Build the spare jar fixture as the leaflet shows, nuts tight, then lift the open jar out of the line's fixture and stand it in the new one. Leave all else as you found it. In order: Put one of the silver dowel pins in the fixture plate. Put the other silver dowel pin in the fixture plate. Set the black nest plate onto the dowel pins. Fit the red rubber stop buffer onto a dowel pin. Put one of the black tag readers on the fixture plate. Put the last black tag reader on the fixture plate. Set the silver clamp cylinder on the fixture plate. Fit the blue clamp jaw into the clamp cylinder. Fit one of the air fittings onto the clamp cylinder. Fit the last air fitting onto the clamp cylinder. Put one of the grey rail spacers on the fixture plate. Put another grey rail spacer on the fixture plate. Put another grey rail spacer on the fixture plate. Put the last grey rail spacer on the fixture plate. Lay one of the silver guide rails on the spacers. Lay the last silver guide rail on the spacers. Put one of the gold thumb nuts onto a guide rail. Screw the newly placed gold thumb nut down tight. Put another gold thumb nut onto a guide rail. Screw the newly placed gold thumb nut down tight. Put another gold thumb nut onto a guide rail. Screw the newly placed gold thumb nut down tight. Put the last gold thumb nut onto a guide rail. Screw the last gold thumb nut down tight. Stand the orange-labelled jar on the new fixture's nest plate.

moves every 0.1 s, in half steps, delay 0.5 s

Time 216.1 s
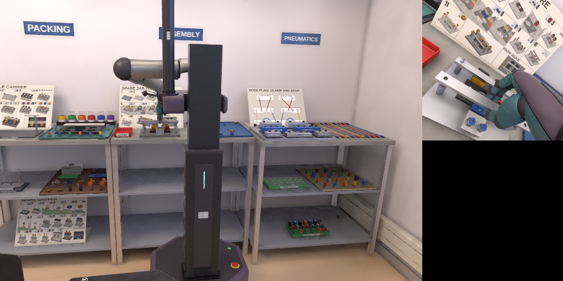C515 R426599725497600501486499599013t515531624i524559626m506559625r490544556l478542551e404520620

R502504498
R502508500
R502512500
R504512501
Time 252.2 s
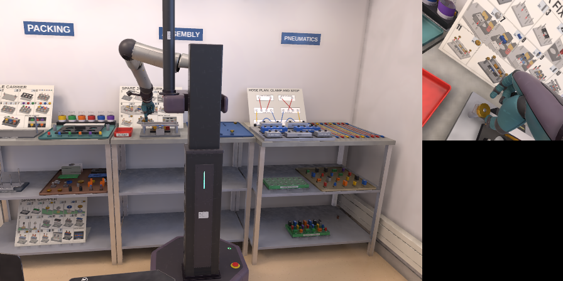C515 R399601742501600500484500599022t501520623i515570625m507544575r490540566l478539560e404498644

R517496493502442502500t496504500i499496500e491546503
R507498497502458502500
R502500500t498505500i500495500
R502502498t499504500i501500500
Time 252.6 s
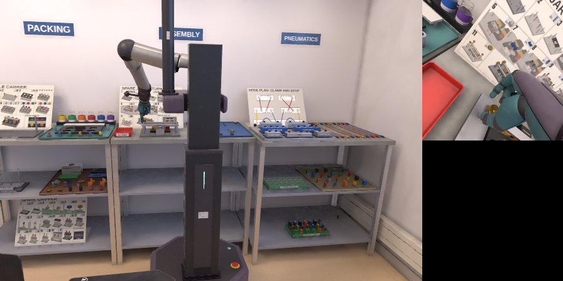C515 R397601738501600499469501595017t519525624i516570625m507544575r490540566l478539560e403500640

Rt499504500i500501500
R502500498t500506498i501492498m500500499r500500499
Rt501511496i502484496m500500497r500500497l501500497
Rt501511496i502484496
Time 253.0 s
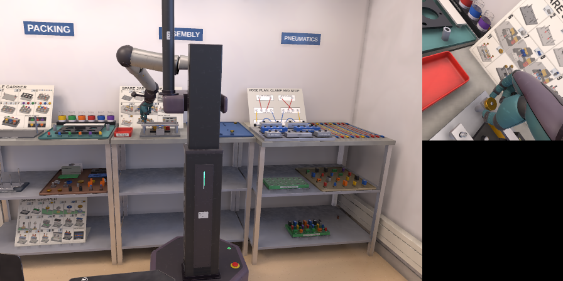C515 R399601737500600500447500585012t516529624i515567626m507544575r490540566l478539560e402506641

Rt501512497m500500497r500500497
Rt501513496i502486496m500500497r500500497l501501497
Ri502485496m500500497r500500497
Rt501514496m500500497r500500497l500500498
Ri502484495m500500497r500500497l500500498
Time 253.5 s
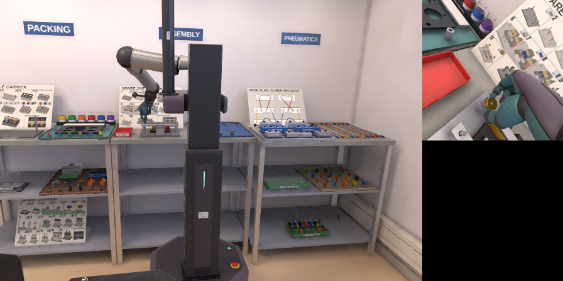C515 R399601737500600500446500584009t516531624i515566625m507544573r490540564l479539558e402507641

Rt501515496i502483495m500500497l500500498
Rt501515495m500500497r500501498l500501498
R504500499500504500500t501520493i503479492m500500497
R504500499500514500500t502522492i504476491m500500497r499501499l500501499
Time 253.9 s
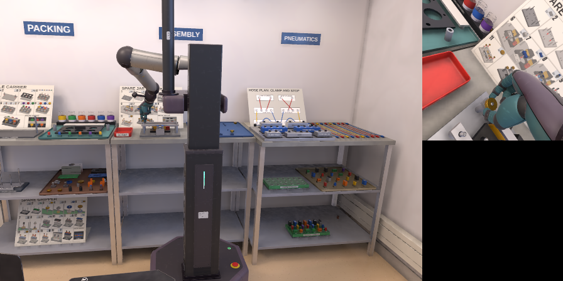C515 R399601737500600500446500584009t516531624i515565626m507544569r491540560l479540554e402507641

R504498499500524500500t502525491i505474490m500501498r499501499l500501499
R504498499500532500500t502526490i505473489
R504498499500534500500r500501499l500501499
R502498498500528500500r500501499
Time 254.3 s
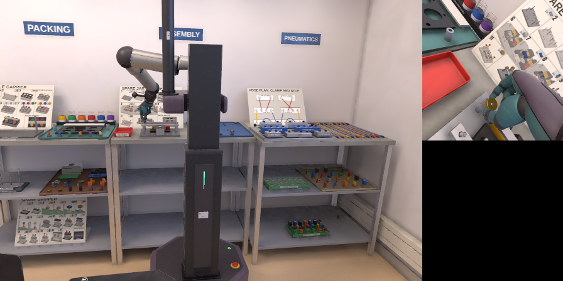C515 R399601737500600500446500584008t516531624i515565625m507544565r491541558l479540552e402507641

R504498499500522500500
R504498499500516500500t506525490r500501499
R504500499500514498500
R504500499500514498500
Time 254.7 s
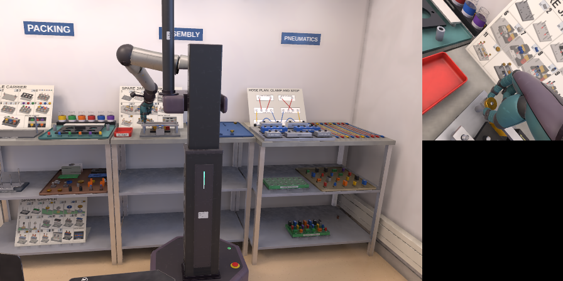C515 R399601737500600500459500591008t515532624i518565625m507545563r490542557l478541551e402503640

R502498498500498500500
hold
R504498499t507525490
hold
